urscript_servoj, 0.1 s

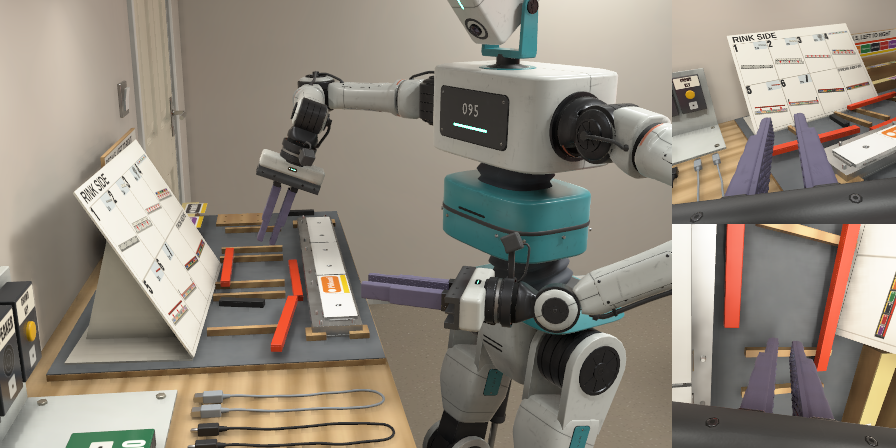R joints 89 60 -91 127 -112 88 -1, 446 -265 72, 33 -12 -93, 87 -34 36, 14. L joints 1 83 -37 119 -133 -28 14, 465 213 129, 70 -72 0, -72 -70 0, 24. Torso joints 399. Base. Camera 972 1128 531, -42 -86 -28, -90 44 -1
servoj([1.5586, 1.0490, -1.5923, 2.2093, -1.9585, 1.5316, -0.0258]) # right
rq_move(227) # right
servoj([0.0201, 1.4448, -0.6537, 2.0834, -2.3132, -0.4867, 0.2528]) # left
rq_move(207) # left
set_torso([0.399])
set_base([0.000, 0.000, 0.0000])

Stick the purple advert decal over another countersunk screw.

servoj([1.5372, 1.2034, -1.5997, 2.2358, -2.0719, 1.4610, -0.1305]) # right
servoj([0.0194, 1.4451, -0.6530, 2.0839, -2.3122, -0.4864, 0.2516]) # left
set_base([0.000, 0.000, 0.0004])
